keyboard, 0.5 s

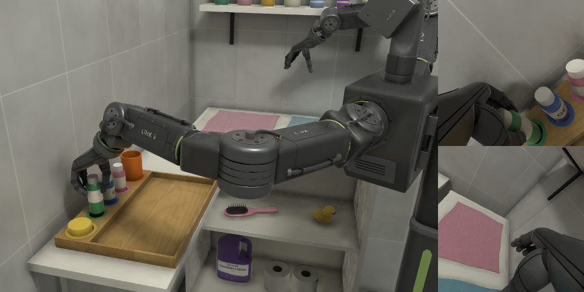R 297 304 1469, 0 100 0, -79 0 62, 81, tips 13 -10 103, 18 89 104, 3 90 105, -11 90 102, -24 88 86. L -274 445 801, 0 100 0, 97 0 -23, 25, tips 13 -19 104, 19 -56 105, 3 -56 105, -11 -49 102, -23 -51 92. Base. Camera 538, 1 39 92, 100 -2 0

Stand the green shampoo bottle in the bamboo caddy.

L> a3 f8 w1 x15
